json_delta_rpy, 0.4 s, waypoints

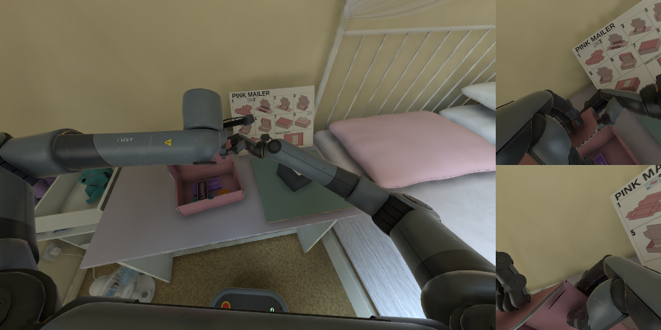R 591 126 932, -32 91 -26, 94 33 1, 12, tips 16 32 124, 25 61 125, 6 61 125, -14 59 121. L 517 108 1011, 4 -6 -100, -95 -32 -2, 46, tips 17 -15 124, 26 -78 125, 6 -78 124, -15 -79 121. Base. Head 3 48. Camera 128 4 1365, 67 4 -74, 5 -100 0

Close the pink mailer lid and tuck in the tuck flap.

{"right": {"position": {"x": 2.0, "y": 0.8, "z": -0.8}, "rotation": {"roll": -0.1, "pitch": 0.2, "yaw": -0.2}, "grip": 0.00, "thumb": {"thumb_x": 0.1, "thumb_y": 8.3, "thumb_z": -2.6}, "index": {"index_x": -0.1, "index_y": -0.1, "index_z": 0.0}, "middle": {"middle_x": 0.0, "middle_y": 0.5, "middle_z": 0.3}, "ring": {"ring_x": 0.0, "ring_y": -4.0, "ring_z": -2.0}}, "left": {"position": {"x": -0.3, "y": -0.2, "z": -3.7}, "rotation": {"roll": -0.2, "pitch": 0.4, "yaw": 0.1}, "thumb": {"thumb_x": -0.2, "thumb_y": -0.2, "thumb_z": 0.0}, "index": {"index_x": 0.2, "index_y": 0.0, "index_z": 0.0}, "middle": {"middle_x": 0.0, "middle_y": 0.0, "middle_z": 1.1}, "ring": {"ring_x": -0.2, "ring_y": 0.6, "ring_z": 0.4}}, "head": {"pan": 0.2, "tilt": 0.0}}
